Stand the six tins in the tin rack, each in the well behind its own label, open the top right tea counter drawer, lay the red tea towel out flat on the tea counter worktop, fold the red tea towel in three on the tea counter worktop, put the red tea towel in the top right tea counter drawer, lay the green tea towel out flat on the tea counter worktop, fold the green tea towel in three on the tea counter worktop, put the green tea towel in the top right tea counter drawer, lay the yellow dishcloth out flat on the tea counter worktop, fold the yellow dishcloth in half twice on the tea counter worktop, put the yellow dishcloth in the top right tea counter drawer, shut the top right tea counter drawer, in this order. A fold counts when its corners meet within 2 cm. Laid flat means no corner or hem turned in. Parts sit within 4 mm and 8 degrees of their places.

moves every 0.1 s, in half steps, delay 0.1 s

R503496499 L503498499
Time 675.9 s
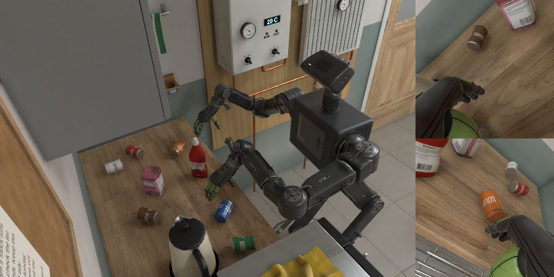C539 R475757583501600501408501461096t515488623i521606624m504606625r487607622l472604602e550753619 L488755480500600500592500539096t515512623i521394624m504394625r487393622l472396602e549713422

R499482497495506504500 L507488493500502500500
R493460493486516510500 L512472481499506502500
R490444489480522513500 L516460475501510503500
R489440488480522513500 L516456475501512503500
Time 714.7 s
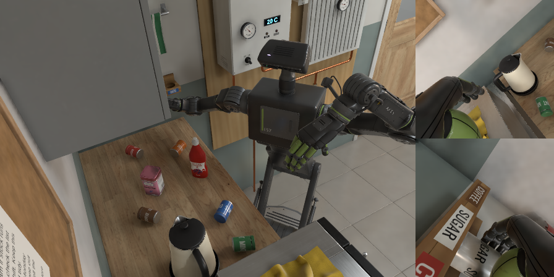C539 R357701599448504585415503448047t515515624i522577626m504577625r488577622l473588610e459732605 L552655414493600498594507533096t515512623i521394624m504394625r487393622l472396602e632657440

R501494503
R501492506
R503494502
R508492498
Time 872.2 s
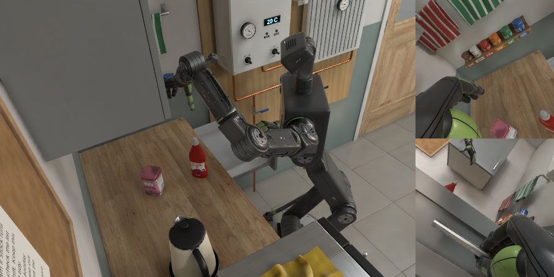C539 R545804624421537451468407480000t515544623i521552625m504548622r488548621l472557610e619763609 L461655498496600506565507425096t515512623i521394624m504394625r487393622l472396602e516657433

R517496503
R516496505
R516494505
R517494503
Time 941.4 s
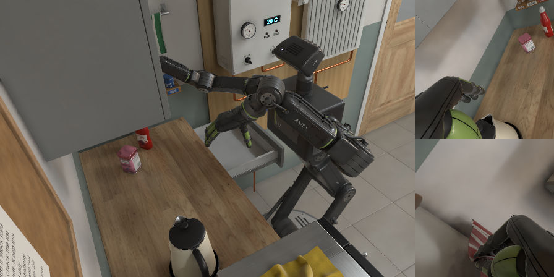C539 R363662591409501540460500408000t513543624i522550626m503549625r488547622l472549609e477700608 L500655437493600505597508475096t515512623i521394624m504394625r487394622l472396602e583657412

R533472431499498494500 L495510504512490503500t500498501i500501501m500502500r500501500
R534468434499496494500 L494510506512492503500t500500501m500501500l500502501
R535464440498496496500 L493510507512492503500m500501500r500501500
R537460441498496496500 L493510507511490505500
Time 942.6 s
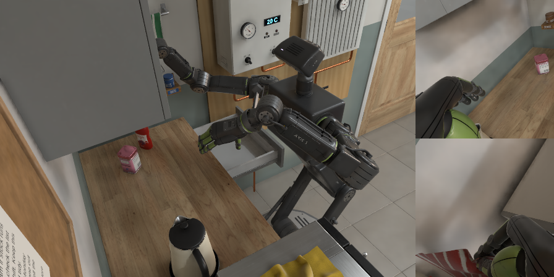C539 R385641552406514532468500405000t513543624i522550625m503549625r488547622l472549609e472687590 L493663442482594528598519500096t515509624i521398625m504398625r488397622l472398604e586665408

R551472419499488494500 L493510507512492503500t500499500i500501500m500501500r500501500l500501500
R571460391501488498500 L501510498511490505500l500502501
R589450365504488500500 L508510486513490506500t500499501m500501500r500501500
R524484473502500501500 L524498473502500501500l500502501 B500500500
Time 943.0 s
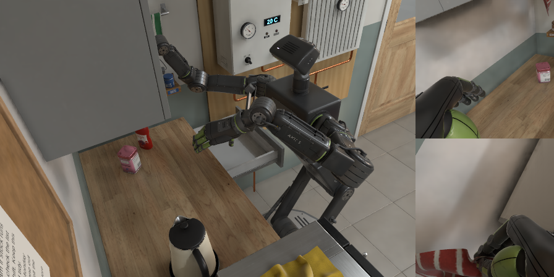C539 R386642550407524527471497404000t513543624i522550625m503549626r488547622l473550609e472685586 L487665449479592534598520507094t515508624i521399625m504398625r488398622l472400604e587668406

R524482477 L532494464
hold
hold
hold
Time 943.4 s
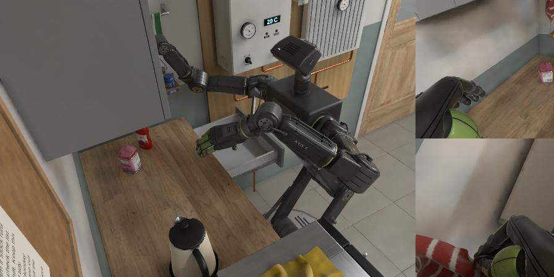C539 R386643549407526526472495404000t513543624i522550625m503549626r488547622l473549609e472686588 L491664444479592534598520506094t515507624i521399625m504399625r488398622l472402605e588667406

R524482473
R523484474
R522484476
R521484478
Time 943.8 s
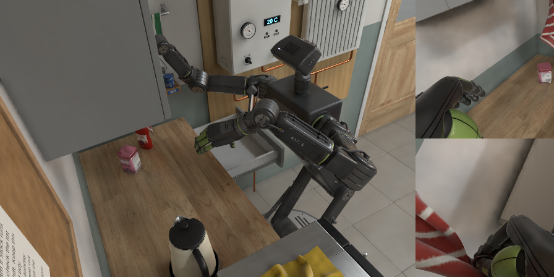C539 R386642549407525527471495404000t513543624i522550625m503549626r488547622l473549609e472686588 L490664446479592534598520506093t515507625i521399625m504399625r488398622l472402605e587667407

R518486478
R517486480
R518488483
R517488485
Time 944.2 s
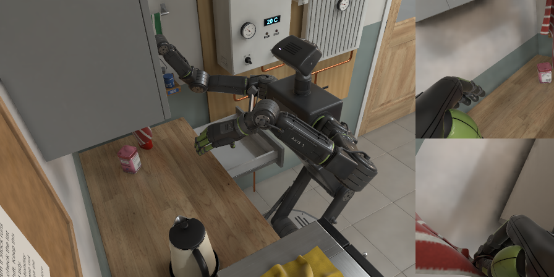C539 R386642550407524527471496404000t513543624i522550625m503549626r488547622l473549609e472686588 L490664446479592534598520506093t515507625i521399625m504399625r488398622l472402605e587666407

R515488483
R514490485
hold
hold
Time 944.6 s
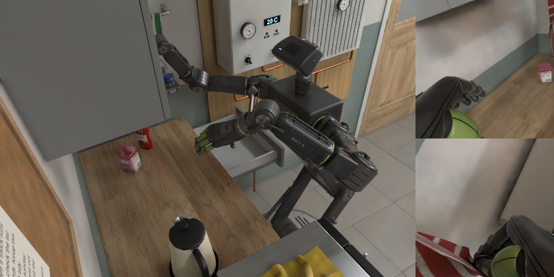C539 R386642550407524527471496404000t513543624i522550625m503549626r488547622l473549609e472686589 L490664446479592534598520506093t515507625i521399625m504399625r488398622l472402605e586666407

R514490485
hold
hold
hold
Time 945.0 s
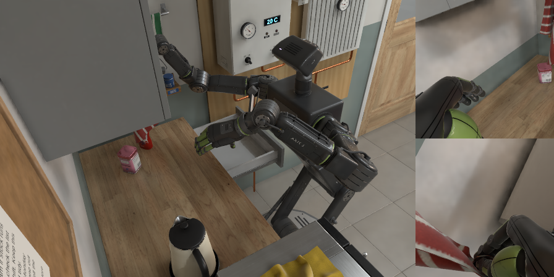C539 R386642550407524527471497404000t513543624i522550625m503549626r488547622l473549609e472686589 L490664446479592534598520506093t515507625i521399625m504399625r488398622l472402605e586666407

hold
hold
hold
hold
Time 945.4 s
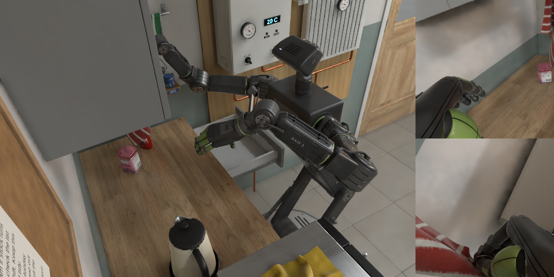C539 R386642550407524528471497404000t513543624i522550625m503549626r488547622l473549609e472686589 L490664446479592534598520506093t515507625i521399625m504399625r488398622l472402605e586666407

hold
hold
hold
hold
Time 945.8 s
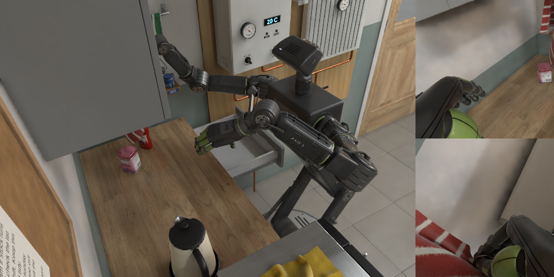C539 R386642550407524528471497404000t513543624i522550625m503549626r488547622l473549609e472686589 L490664446479592534598520506093t515507625i521399625m504399625r488398622l472402605e586666407

hold
hold
hold
hold
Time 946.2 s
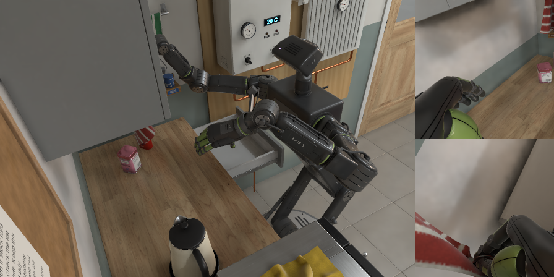C539 R386642550407524528471497404000t513543624i522550625m503549626r488547622l473549609e472686589 L490664446479592534598520506093t515507625i521399625m504399625r488398622l472402605e586666407

hold
hold
hold
hold
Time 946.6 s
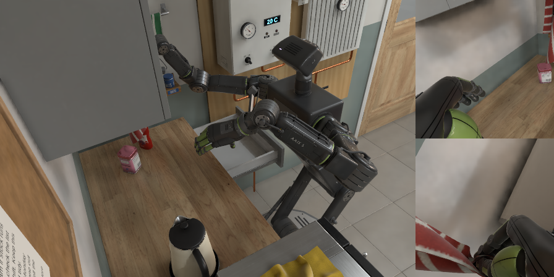C539 R386642550407524528471497404000t513543624i522550625m503549626r488547622l473549609e472686589 L490664446479592534598520506093t515507625i521399625m504399625r488398622l472402605e586666407

hold
hold
hold
hold
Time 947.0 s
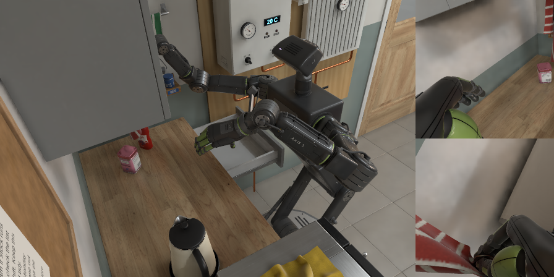C539 R386642550407524528471497404000t513543624i522550625m503549626r488547622l473549609e472686589 L490664446479592534598520506093t515507625i521399625m504399625r488398622l472402605e586666407

hold
hold
hold
hold
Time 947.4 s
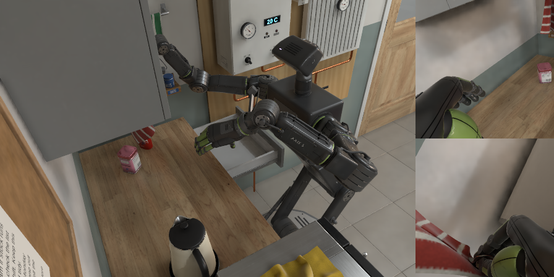C539 R386642550407524528471497404000t513543624i522550625m503549626r488547622l473549609e472686589 L490664446479592534598520506093t515507625i521399625m504399625r488398622l472402605e586666407

hold
hold
hold
hold
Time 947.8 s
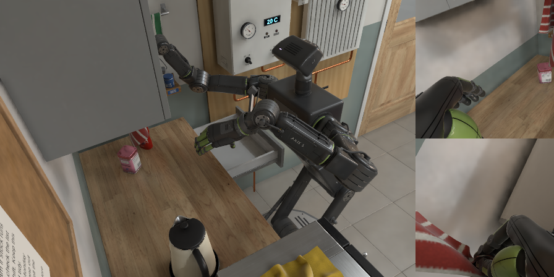C539 R386642550407524528471497404000t513543624i522550625m503549626r488547622l473549609e472686589 L490664446479592534598520506093t515507625i521399625m504399625r488398622l472402605e586666407

hold
hold
hold
hold
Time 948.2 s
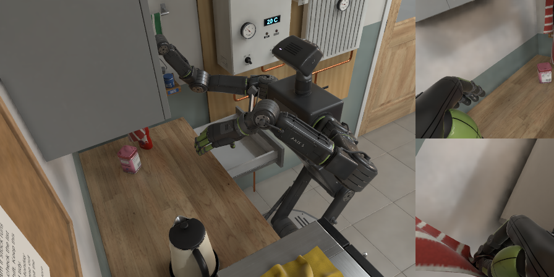C539 R386642550407524528471497404000t513543624i522550625m503549626r488547622l473549609e472686589 L490664446479592534598520506093t515507625i521399625m504399625r488398622l472402605e586666407

hold
hold
hold
hold
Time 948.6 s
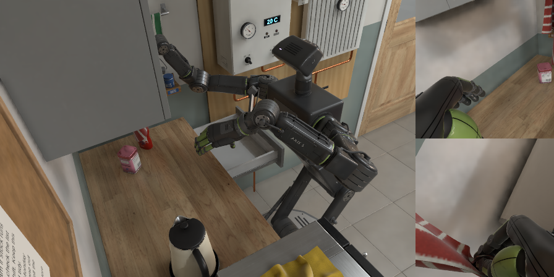C539 R386642550407524528471497404000t513543624i522550625m503549626r488547622l473549609e472686589 L490664446479592534598520506093t515507625i521399625m504399625r488398622l472402605e586666407

hold
hold
hold
hold
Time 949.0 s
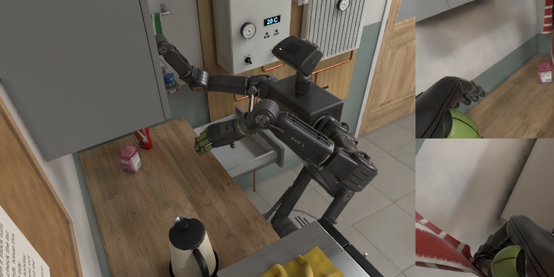C539 R386642550407524528471497404000t513543624i522550625m503549626r488547622l473549609e472686589 L490664446479592534598520506093t515507625i521399625m504399625r488398622l472402605e586666407

hold
hold
hold
hold
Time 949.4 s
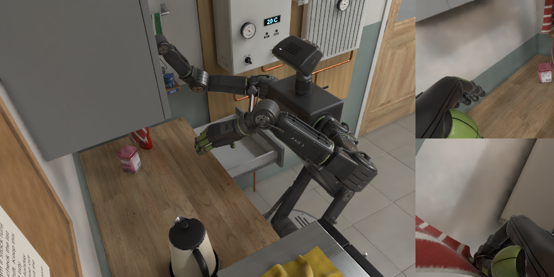C539 R386642550407524528471497404000t513543624i522550625m503549626r488547622l473549609e472686589 L490664446479592534598520506093t515507625i521399625m504399625r488398622l472402605e586666407

hold
hold
hold
hold
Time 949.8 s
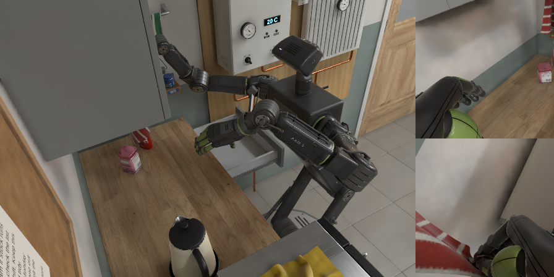C539 R386642550407524528471497404000t513543624i522550625m503549626r488547622l473549609e472686589 L490664446479592534598520506093t515507625i521399625m504399625r488398622l472402605e586666407

hold
hold
hold
hold
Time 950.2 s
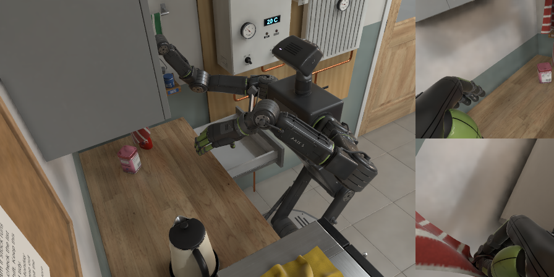C539 R386642550407524528471497404000t513543624i522550625m503549626r488547622l473549609e472686589 L490664446479592534598520506093t515507625i521399625m504399625r488398622l472402605e586666407

hold
hold
hold
hold
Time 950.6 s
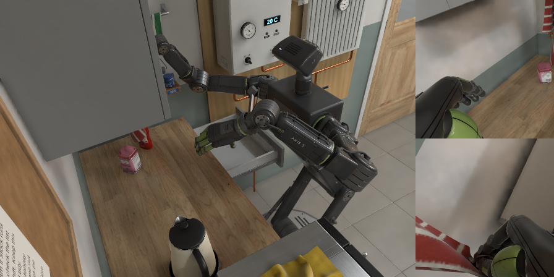C539 R386642550407524528471497404000t513543624i522550625m503549626r488547622l473549609e472686589 L490664446479592534598520506093t515507625i521399625m504399625r488398622l472402605e586666407

hold
hold
hold
hold
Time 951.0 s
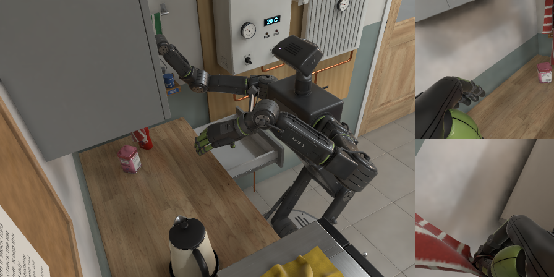C539 R386642550407524528471497404000t513543624i522550625m503549626r488547622l473549609e472686589 L490664446479592534598520506093t515507625i521399625m504399625r488398622l472402605e586666407

hold
hold
hold
hold
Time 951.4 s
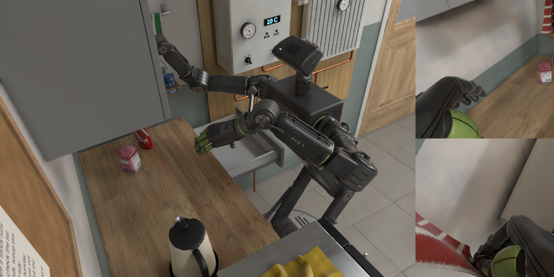C539 R386642550407524528471497404000t513543624i522550625m503549626r488547622l473549609e472686589 L490664446479592534598520506093t515507625i521399625m504399625r488398622l472402605e586666407

hold
hold
hold
hold
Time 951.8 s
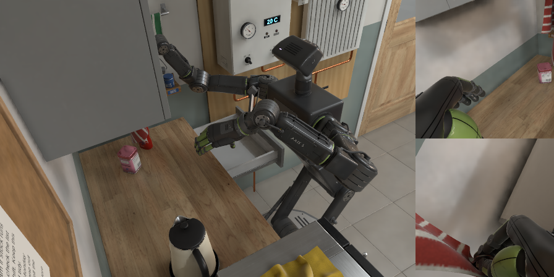C539 R386642550407524528471497404000t513543624i522550625m503549626r488547622l473549609e472686589 L490664446479592534598520506093t515507625i521399625m504399625r488398622l472402605e586666407

hold
hold
hold
hold
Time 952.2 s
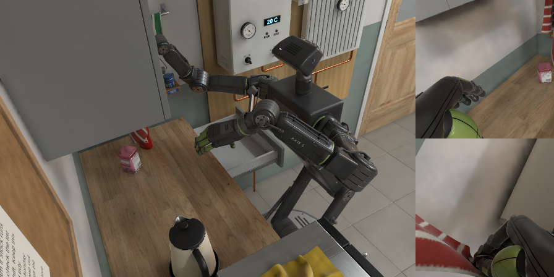C539 R386642550407524528471497404000t513543624i522550625m503549626r488547622l473549609e472686589 L490664446479592534598520506093t515507625i521399625m504399625r488398622l472402605e586666407

hold
hold
hold
hold
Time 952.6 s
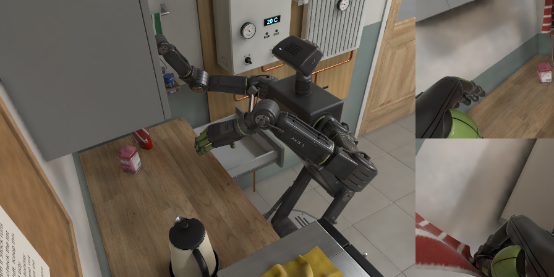C539 R386642550407524528471497404000t513543624i522550625m503549626r488547622l473549609e472686589 L490664446479592534598520506093t515507625i521399625m504399625r488398622l472402605e586666407

hold
hold
hold
hold
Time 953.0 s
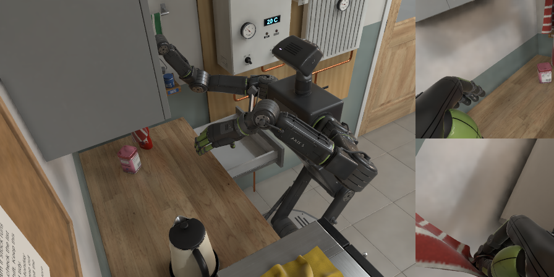C539 R386642550407524528471497404000t513543624i522550625m503549626r488547622l473549609e472686589 L490664446479592534598520506093t515507625i521399625m504399625r488398622l472402605e586666407

hold
hold
hold
hold
